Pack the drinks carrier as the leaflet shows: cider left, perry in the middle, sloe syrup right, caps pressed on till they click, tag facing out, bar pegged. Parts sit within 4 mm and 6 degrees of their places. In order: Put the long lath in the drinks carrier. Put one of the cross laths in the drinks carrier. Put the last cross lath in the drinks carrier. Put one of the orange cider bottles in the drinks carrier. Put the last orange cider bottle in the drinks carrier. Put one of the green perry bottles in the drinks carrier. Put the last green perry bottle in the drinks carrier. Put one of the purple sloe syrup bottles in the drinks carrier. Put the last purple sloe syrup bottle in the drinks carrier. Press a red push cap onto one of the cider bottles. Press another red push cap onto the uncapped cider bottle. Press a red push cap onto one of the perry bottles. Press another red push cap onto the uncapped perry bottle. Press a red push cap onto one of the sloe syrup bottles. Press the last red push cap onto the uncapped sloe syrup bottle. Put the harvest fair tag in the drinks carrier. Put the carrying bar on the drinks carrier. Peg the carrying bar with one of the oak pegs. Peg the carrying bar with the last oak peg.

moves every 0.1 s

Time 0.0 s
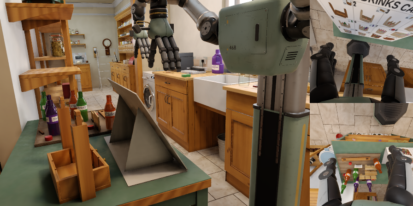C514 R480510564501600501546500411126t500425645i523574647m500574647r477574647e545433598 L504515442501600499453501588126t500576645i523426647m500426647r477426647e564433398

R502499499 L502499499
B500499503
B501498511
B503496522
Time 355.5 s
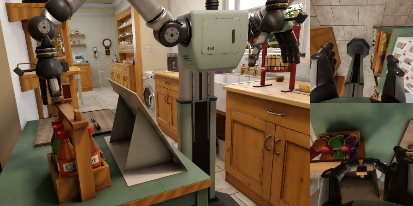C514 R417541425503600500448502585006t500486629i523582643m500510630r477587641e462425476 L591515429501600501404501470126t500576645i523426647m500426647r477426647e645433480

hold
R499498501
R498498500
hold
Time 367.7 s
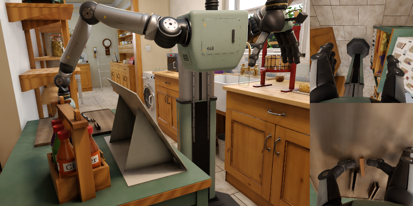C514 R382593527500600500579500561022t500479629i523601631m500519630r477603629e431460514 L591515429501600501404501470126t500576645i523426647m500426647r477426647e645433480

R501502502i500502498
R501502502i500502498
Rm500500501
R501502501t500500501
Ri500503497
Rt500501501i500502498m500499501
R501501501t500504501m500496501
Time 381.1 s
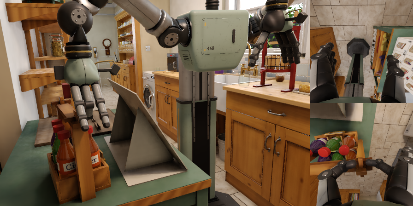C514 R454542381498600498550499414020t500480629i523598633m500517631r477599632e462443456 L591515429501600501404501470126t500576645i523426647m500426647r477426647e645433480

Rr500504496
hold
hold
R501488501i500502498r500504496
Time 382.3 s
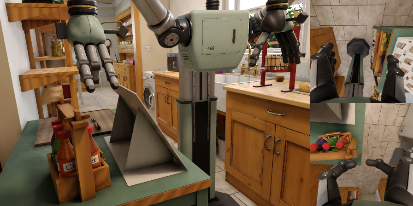C514 R462520371498600498550499414020t500480629i523600631m500518631r477599632e476436451 L591515429501600501404501470126t500576645i523426647m500426647r477426647e645433480

R502496500
hold
hold
hold
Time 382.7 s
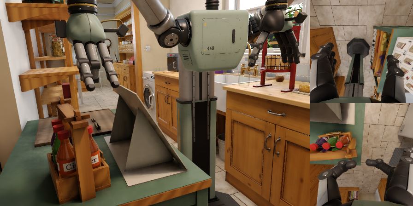C514 R462519371498600498550499413020t500480629i523600631m500518631r477599632e477436451 L591515429501600501404501471126t500576645i523426647m500426647r477426647e645433480

hold
R501498502
hold
hold
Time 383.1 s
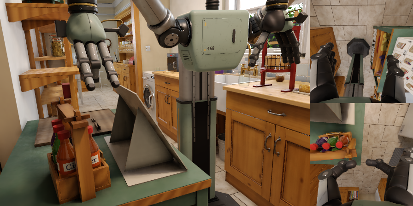C514 R462519371498600498550499413020t500480629i523600631m500518631r477599632e477436451 L591515429501600501404501470126t500576645i523426647m500426647r477426647e645433480

hold
hold
hold
hold
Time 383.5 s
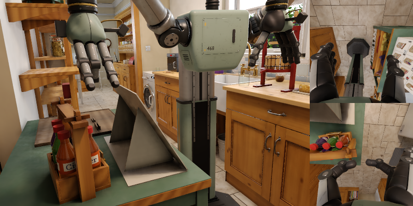C514 R462519371498600498550499413020t500480629i523600631m500518631r477599632e477436451 L591515429501600501404501470126t500576645i523426647m500426647r477426647e645433480

done
